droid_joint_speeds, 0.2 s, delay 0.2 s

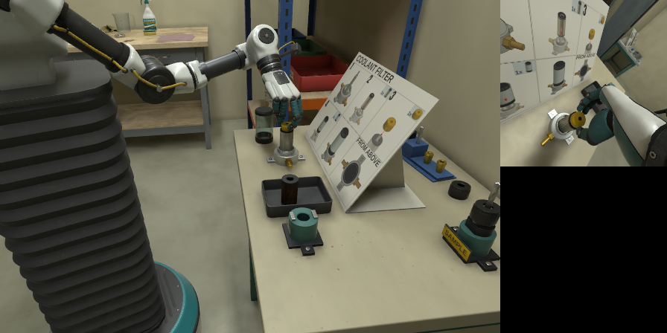R joints 39 -12 61 -48 -99 85, 560 -227 122, 0 0 -100, 8 -100 0, 28, tips 9 25 124, 26 66 125, 10 68 126, -10 43 55, -22 42 51. Torso joints 461. Base. Camera 110 -951 491, 36 78 -52, 90 -43 -2

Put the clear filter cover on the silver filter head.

[-0.11, 0.00, 0.50, 0.30, 0.19, -1.17, 0.15, 0.011, -0.042, 0.002, -0.016, 0.046, 0.002, -0.013, 0.040, 0.001, 0.001, -0.001, 0.017, 0.004, -0.009, 0.029, 0.000, 0.000, 0.000, 0.00]
